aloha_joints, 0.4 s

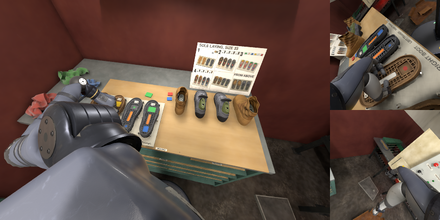R joints 69 91 -45 127 73 -90 58, 422 -421 364, 0 0 -100, 91 -42 0, 96, tips 15 -12 123, 21 106 124, 4 106 125, -13 107 122, -28 104 102. L joints -47 38 58 96 89 -89 -95, 181 572 55, 2 13 -99, -55 83 10, 8, tips 18 -30 107, 19 -61 109, 6 -44 64, -10 -42 56, -22 -41 51. Torso joints 800. Base. Head 45 53. Camera 102 52 643, 42 42 -80, 70 -71 0
[-0.820, 0.659, 1.015, 1.678, 1.550, -1.551, -1.659, 0.08, 0.018, -0.030, 0.107, 0.019, -0.061, 0.109, 0.006, -0.044, 0.064, -0.010, -0.042, 0.056, -0.022, -0.041, 0.051, 1.210, 1.595, -0.780, 2.213, 1.275, -1.578, 1.005, 1.00, 0.015, -0.012, 0.123, 0.021, 0.106, 0.124, 0.004, 0.106, 0.125, -0.013, 0.107, 0.122, -0.028, 0.104, 0.102, 0.800, 0.000, 0.000, 0.000, 0.780, 0.932]

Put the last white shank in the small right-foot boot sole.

[-0.822, 0.660, 1.020, 1.681, 1.552, -1.554, -1.656, 0.07, 0.018, -0.031, 0.106, 0.018, -0.063, 0.108, 0.006, -0.043, 0.074, -0.010, -0.040, 0.064, -0.022, -0.040, 0.057, 1.210, 1.596, -0.780, 2.213, 1.275, -1.578, 1.005, 1.00, 0.015, -0.012, 0.123, 0.021, 0.106, 0.124, 0.004, 0.106, 0.125, -0.013, 0.107, 0.122, -0.028, 0.104, 0.102, 0.800, 0.000, 0.000, 0.000, 0.780, 0.932]
